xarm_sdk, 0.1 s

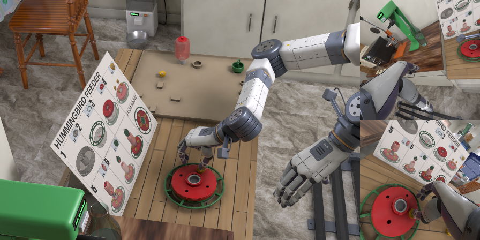R 575 -293 64, 11 -10 -99, 72 -68 15, 33, tips 15 23 124, 24 71 125, 6 71 125, -10 41 65, -22 40 58. L 457 47 272, 0 0 -100, -100 0 0, 96, tips 15 12 123, 21 -106 124, 4 -106 125, -13 -107 122, -28 -104 102. Base. Camera 958 630 1099, -26 -70 -66, -94 35 0
right.set_servo_cartesian([574.6, -292.6, 64.0, 171.6, 0.0, 46.9])
right.set_gripper_position(293)
right.move_thumb(15.4, 22.9, 123.9)
right.move_index(23.9, 71.1, 125.2)
right.move_middle(6.1, 70.8, 125.2)
right.move_ring(-9.9, 41.1, 64.5)
right.move_little(-21.9, 39.9, 57.9)
left.set_servo_cartesian([456.8, 46.7, 272.4, -180.0, 0.0, -90.0])
left.set_gripper_position(850)
left.move_thumb(15.0, 12.0, 123.1)
left.move_index(21.1, -105.7, 124.2)
left.move_middle(4.0, -106.2, 125.3)
left.move_ring(-12.6, -106.9, 121.5)
left.move_little(-28.2, -104.4, 102.2)
base.move(0.0, 0.0, 0.0)

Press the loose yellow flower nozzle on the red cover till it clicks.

right.set_servo_cartesian([575.0, -292.8, 51.1, 171.6, 0.1, 46.9])
right.set_gripper_position(299)
right.move_thumb(14.4, 21.7, 124.1)
right.move_index(23.9, 71.7, 125.2)
right.move_middle(6.2, 70.9, 125.2)
right.move_ring(-9.9, 40.0, 65.4)
right.move_little(-20.9, 40.0, 58.8)
left.set_servo_cartesian([456.8, 46.6, 272.5, -180.0, 0.0, -90.0])
